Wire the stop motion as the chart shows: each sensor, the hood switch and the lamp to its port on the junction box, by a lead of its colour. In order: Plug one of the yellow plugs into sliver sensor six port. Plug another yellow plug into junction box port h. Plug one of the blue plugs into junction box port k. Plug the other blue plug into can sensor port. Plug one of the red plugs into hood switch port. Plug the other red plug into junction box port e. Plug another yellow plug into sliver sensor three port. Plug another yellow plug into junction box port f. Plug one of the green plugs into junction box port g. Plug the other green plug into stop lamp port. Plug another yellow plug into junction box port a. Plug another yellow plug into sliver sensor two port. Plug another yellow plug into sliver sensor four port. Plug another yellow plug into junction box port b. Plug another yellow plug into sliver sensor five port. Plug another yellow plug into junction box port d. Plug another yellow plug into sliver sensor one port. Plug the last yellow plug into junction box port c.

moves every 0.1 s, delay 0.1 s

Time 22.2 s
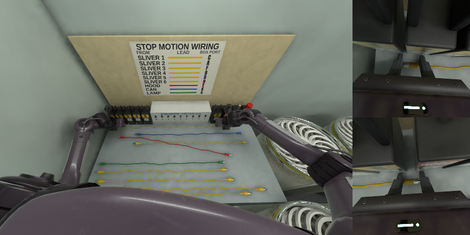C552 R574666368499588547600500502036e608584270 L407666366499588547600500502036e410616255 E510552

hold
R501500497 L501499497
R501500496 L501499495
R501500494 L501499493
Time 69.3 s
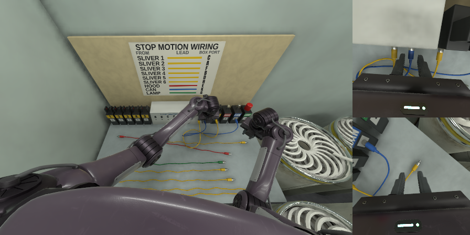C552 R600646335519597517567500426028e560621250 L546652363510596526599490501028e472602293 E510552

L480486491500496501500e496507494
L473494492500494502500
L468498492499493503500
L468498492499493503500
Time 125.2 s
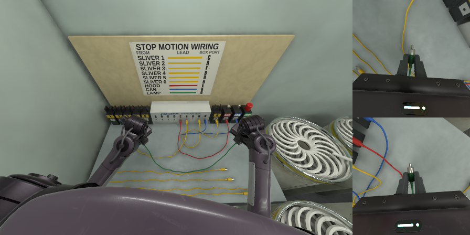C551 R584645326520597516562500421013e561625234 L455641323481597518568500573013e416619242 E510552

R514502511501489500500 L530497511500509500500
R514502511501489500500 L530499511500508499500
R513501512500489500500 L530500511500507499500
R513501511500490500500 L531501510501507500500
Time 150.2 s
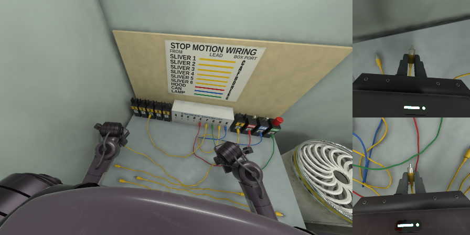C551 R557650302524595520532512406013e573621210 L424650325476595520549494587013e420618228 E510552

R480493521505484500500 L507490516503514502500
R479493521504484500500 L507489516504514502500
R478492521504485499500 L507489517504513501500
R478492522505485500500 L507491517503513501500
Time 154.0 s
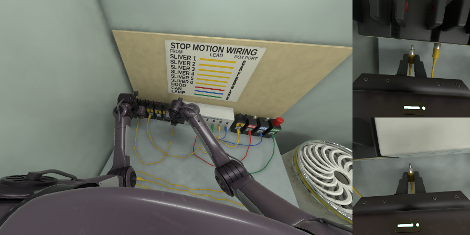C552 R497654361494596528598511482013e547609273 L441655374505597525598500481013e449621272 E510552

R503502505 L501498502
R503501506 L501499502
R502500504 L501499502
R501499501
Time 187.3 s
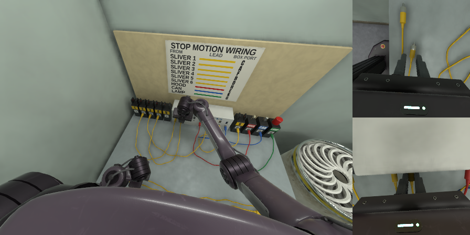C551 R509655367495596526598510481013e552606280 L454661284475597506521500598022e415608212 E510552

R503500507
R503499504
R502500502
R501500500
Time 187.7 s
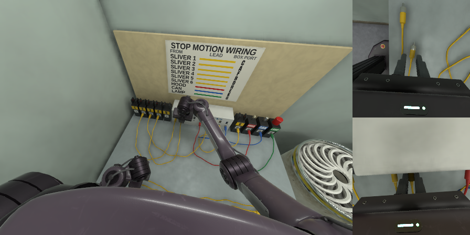C551 R509655367495596526598510481013e552606278 L454661284475597506521500598022e416608211 E510552

R501500498
R501500497
hold
hold
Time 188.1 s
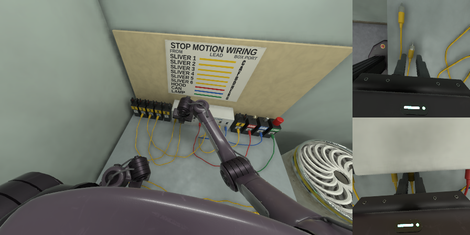C551 R508655365495596527598511481013e552607276 L454661283475597505521500598022e415608210 E510552

R500499496
R500499495
hold
hold
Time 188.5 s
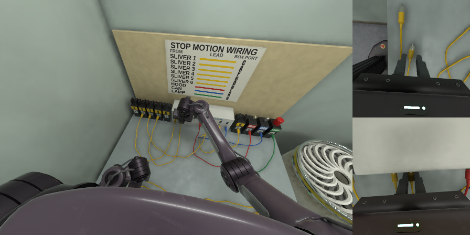C552 R508655365495596528597511480013e552608275 L454661283475597505521500598022e415607209 E510552

R500499495499500500515
R500499495499500500513
hold
hold
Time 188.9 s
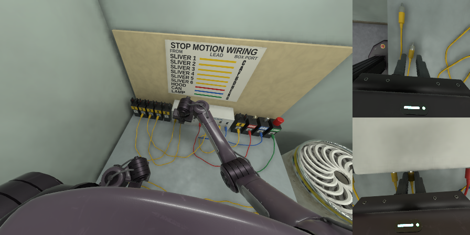C552 R508655365495596528597511480013e552608275 L454661283475597506521500598022e415607209 E510552

hold
hold
hold
Re505494508
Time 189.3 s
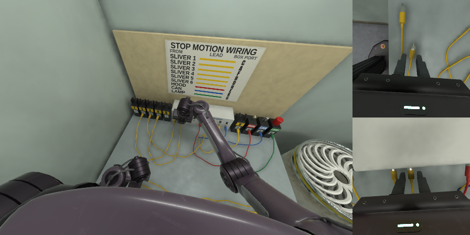C551 R508655364495596527597510480026e552608275 L454661283475597506522500598022e415607210 E510552

Re509488514
R501499499e511486516
Re511485516
R501499499e511483516
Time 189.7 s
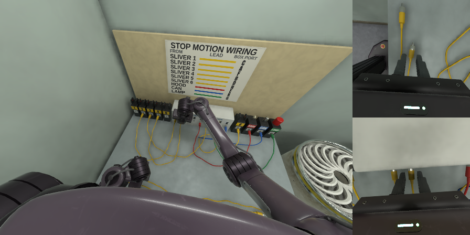C551 R508655364495596527598510480026e555604280 L454661283475597506521500598022e415608210 E510552

Re512482516
Re512481515
Re515476519
R503499500500500500500e512477516
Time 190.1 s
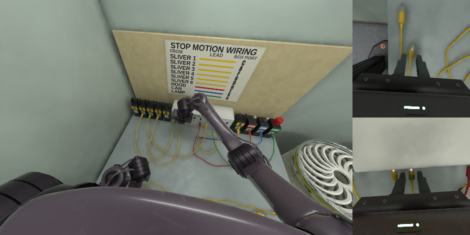C551 R508655364495596527597511480026e560597286 L454661283475597506521500598022e415607210 E510552

R500500498e513474518
Re510475515
Re506477512
Re505476512
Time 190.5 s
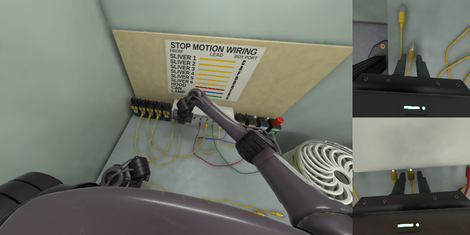C551 R508655364495596527598510480026e564588292 L454661283475597506521500598022e415607210 E510552

Re504477511
Re502477510
R501498499e501476509
R501493497e502481506
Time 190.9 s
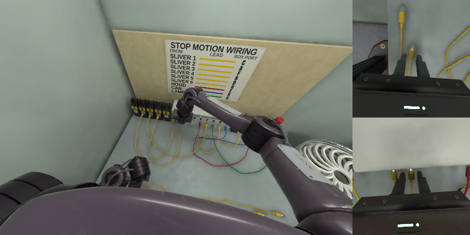C551 R508655364495596528598510480026e567578297 L454661283475597506521500598022e415607210 E510552

R501485494
R501480488501500500500
R500478482503500500500
R498483474505500499500
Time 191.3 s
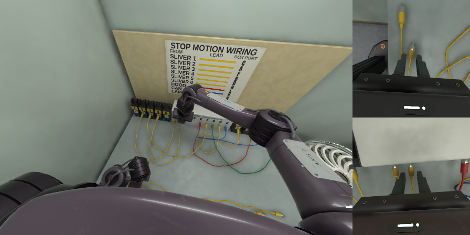C551 R508650362495596528597511480026e570572298 L454661283475597506521500598022e415607210 E510552

R497490468506500499500e516502496
R506495468504504500500
R521498472502509500500
R528499474500511501500
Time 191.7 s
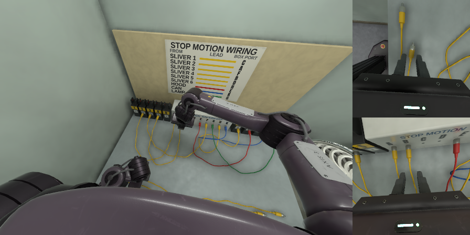C551 R507644351496594535597511480026e578573296 L454660283475597506521500598022e415607210 E510552

R526499476500511502500e521515485
R517499485500507501500e512518487
R506500494
hold
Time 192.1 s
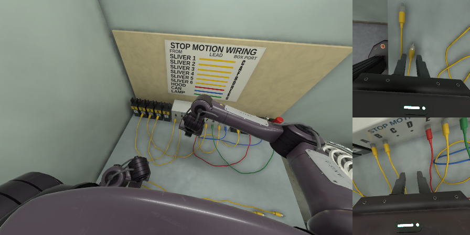C551 R518644341500593536593513465026e586578291 L454661283475597506521500598022e414607210 E510552

R499499500500500500500
R500499499
R500499498
R496499498500499501500
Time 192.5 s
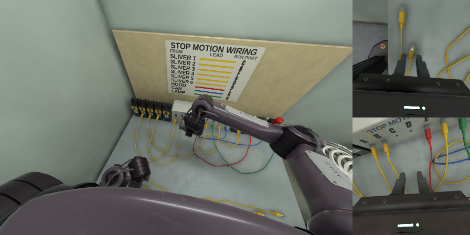C551 R518644340500593536593513465026e587579290 L454661283475597506521500598022e415607210 E510552

R488499499501498504500
R481499499502498506500e498511496
R475497498503497508500
R469495498504497510500e497517492
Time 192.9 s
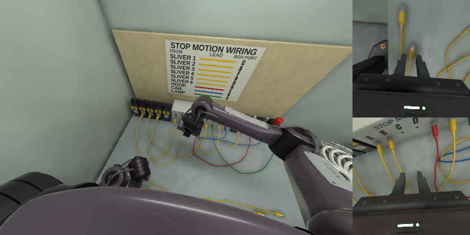C551 R515644340496593537593517467026e586581290 L454661283475597506521500598022e415608210 E510552

R466492498504497512500e495521490
R464488499505498513500e495523488
R464484501506499514500e495524485
R466480504507501515500e495526482
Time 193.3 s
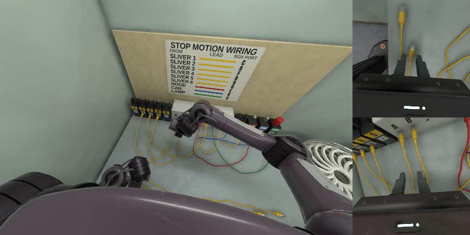C551 R498641340477588542589536473026e584589286 L454661283475597506521500598022e415607210 E510552

R471476507508503516500e495528479
R478473509508505516500e494529476
R488472512507509515500e493529473
R501473516507512514500e492528470
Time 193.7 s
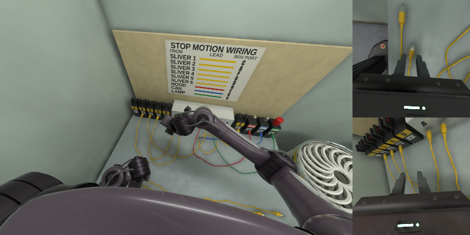C551 R485631343460575552577558474026e580602277 L454661283475597506522500598022e415608210 E510552

R514477518506515512500e492528466
R528482518504518510500e490526463
R542489516501520508500e490523460
R555498513499521506500e489521459
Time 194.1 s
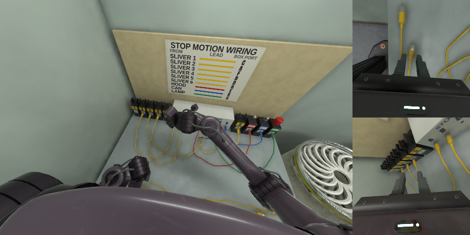C551 R491621351461564567558573464026e576614262 L454661283475597506521500598022e415608210 E510552

R566508507496522504500e489518457
R576517498494522501500e488514455
R582524488491522499500e488511454
R585532476489522498500e488507455
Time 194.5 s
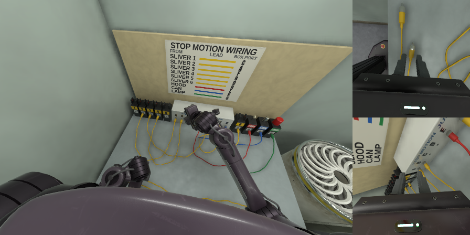C551 R515623355477565572540574446026e569623242 L454661283475597506521500598022e415608210 E510552

R586537465487520498500e489504455
R585540452485519497500e490500456
R582540441484518496500
R575538431483516496500e492493458
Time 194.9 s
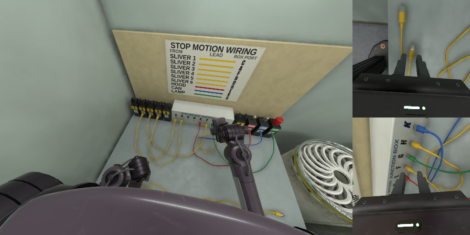C551 R557640340503580560519559421026e561625221 L454661283475597506521500598022e415608210 E510552

R568534424483514496500
R559530419483513497500
R552523418483512497500e496488466
R544517421484511498500
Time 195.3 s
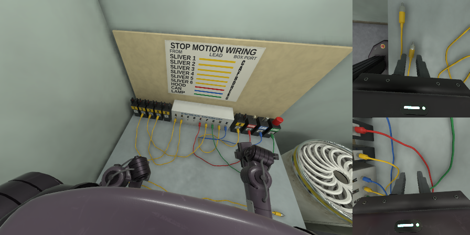C551 R584655311516591539504539408026e554620202 L454661283475597506521500598022e415608211 E510552

R536512425486510498500e500486471
R530506429487508498500
R524502437488507498500e501485475
R519499446490506498500e504486478
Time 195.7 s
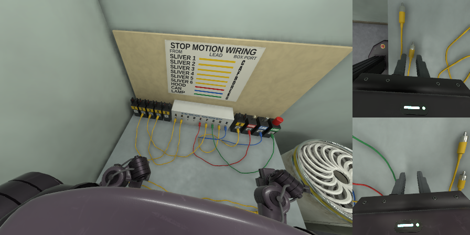C551 R603662273523597512489515402026e549615191 L454661284475597506521500598022e415608211 E510552

R514497455492504498500e503489483
R510497465494503499500
R507497475495503499500
R504498485
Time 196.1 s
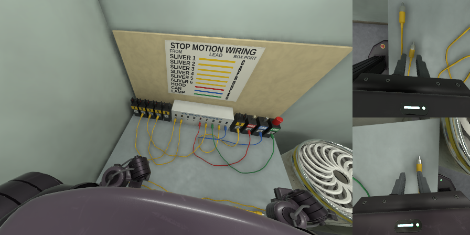C551 R610661253525597498482503402026e547610184 L454661284475597506521500598022e415608211 E510552

R502499494e503499498
hold
R500500500
hold
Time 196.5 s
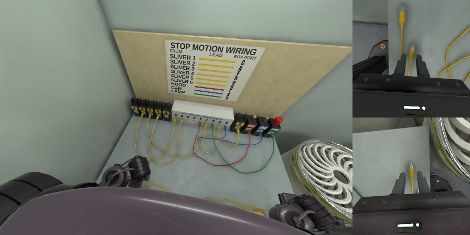C551 R611660249526597496481501402026e548608182 L454661284475597506521500598022e415608211 E510552

hold
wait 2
R499500500
R499500501
hold
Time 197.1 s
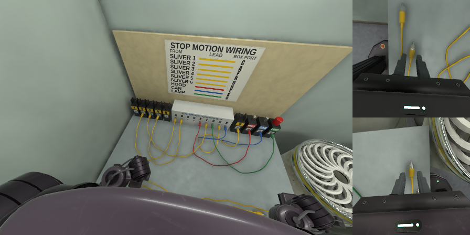C551 R611660249526597496481501402026e548608182 L454661284475597506521500598022e415608211 E510552

hold
R500502499 L499502500500501500500
R500504499500501500500 L499504500500502500500
R499506499500502500500 L498505501500503501500
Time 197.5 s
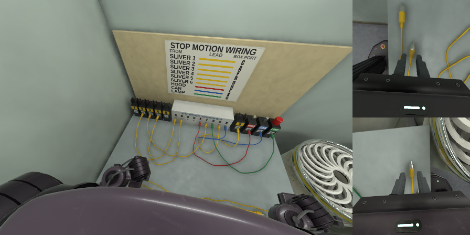C551 R611661249526597496481501402026e548609182 L454661284475597506522500598022e415608211 E510552

R500508499500502500500 L497507501500504501500
R500508499500502500500 L497508501500503500500
R500508499 L497508500500503500500
R502508499 L497508500
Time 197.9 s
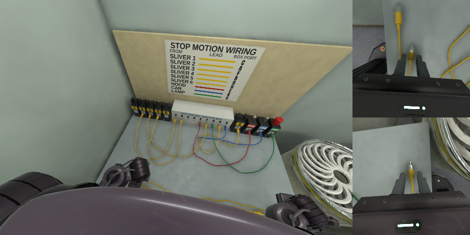C551 R611665249525597495477500403026e546610184 L453664284475596507527500596022e412607213 E510552

R502507499 L498509500
R501505499 L499507500
R501503499 L499504500
hold
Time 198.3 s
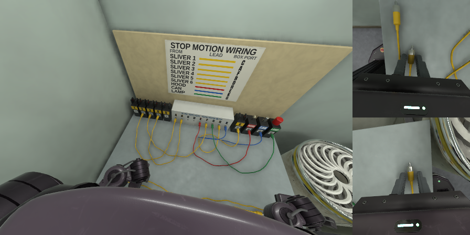C551 R612667248525597495477500403026e543611187 L452668284474596507528500596022e409607215 E510552

hold
R500500500500500500474 L500500499500500500478
hold
hold
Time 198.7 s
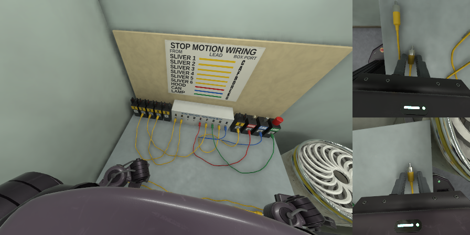C551 R612668249525597495478500403026e542611187 L452668285474596507528500596022e409607215 E510552

hold
hold
hold
hold
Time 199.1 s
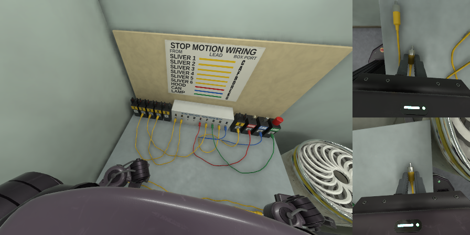C551 R612668249525597495478500403013e543611187 L452668284474596507528500596013e409607215 E510552

hold
hold
L499500500
hold
L499500500
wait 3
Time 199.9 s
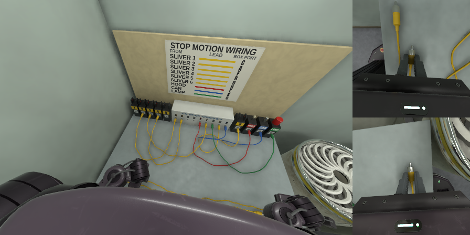C551 R612668249525597495478500403013e542611187 L452668285475596507529500596013e409607215 E510552

R500493503499500500500 L500497502
R500486508498499501500 L501492504501500499500
R501480512498497501500 L503487507502500499500
R501477516498497501500 L504484510502499500500
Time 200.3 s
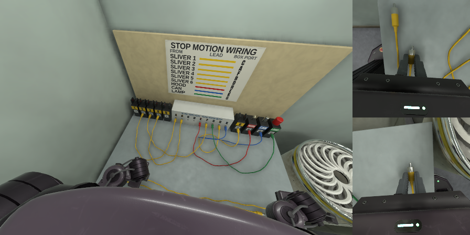C551 R612664251525597493479498402013e552610183 L452666286475597508529499596013e410607214 E510552

R500480522499496501500 L505484515503501500500
R500485527500494501500 L507484519503503499500e516511505
R501487529500493500500 L507485521503504499500
R501488529500494500500 L507487522503505500500
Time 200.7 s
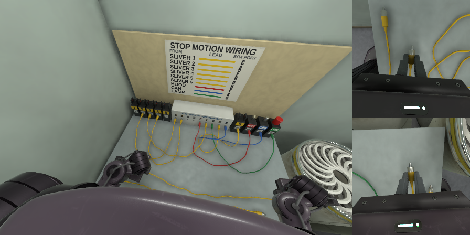C551 R612656262525597493486497401013e569609184 L455659293477596513531495595013e416611215 E510552

R501488529500494500500 L507488523503506500500
R500488530500493500500 L507488524503506500500
R499488530501493501500 L507489524503508500500e515511516
R498490530501493501500 L508490523503509500500
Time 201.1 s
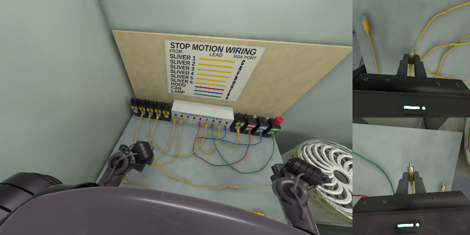C551 R613651275525597495496496400013e580612193 L458653304478596519540491591013e422616221 E510552

R496491531501491500500 L508492523502511501500
R495492531502490500500 L508493522502513501500
R495492531502489500500 L509493522502513501500
R494493531502489500500 L509494522502513501500
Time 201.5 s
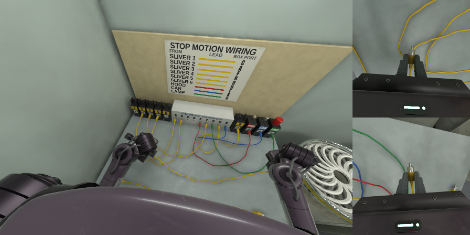C551 R612647287525597500508498400013e584615204 L461650313480595525553489584013e427620228 E510552

R495493531502489500500 L508494520502512501500
R496493529501489500500 L506495517502509501500
R497494522501491500500 L504496513501507501500
R497496515501494500500 L503497508500505500500
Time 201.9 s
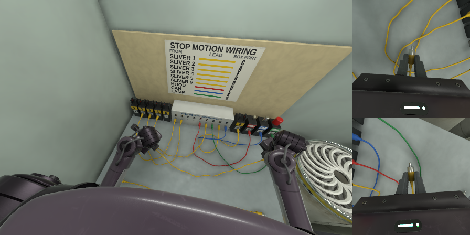C551 R610645301525597505525499403013e584618215 L465648322483594530567488573013e430623235 E510552

R498498507501497500500 L502497503
L500498500501500500500
R499499499 Le502501501
L499500499500500500500
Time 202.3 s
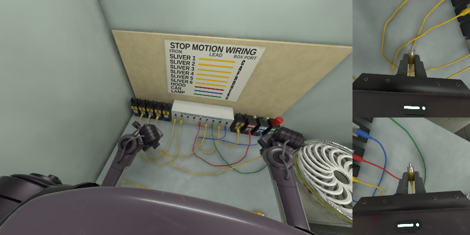C551 R609644305524597508531500405013e583619219 L466647324484593532571488570013e432623237 E510552

hold
R500499500
L500500500500501500500
L501500501500503500500
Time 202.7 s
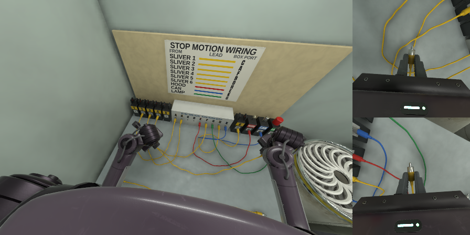C551 R609644306524597508530500405013e583619219 L466647324484594531571489570013e433623237 E510552

L503500505499505500500e501500505
L505500509498508500500e501501509
L507500512498512501500e502502511
L509500515498515501500e503502512
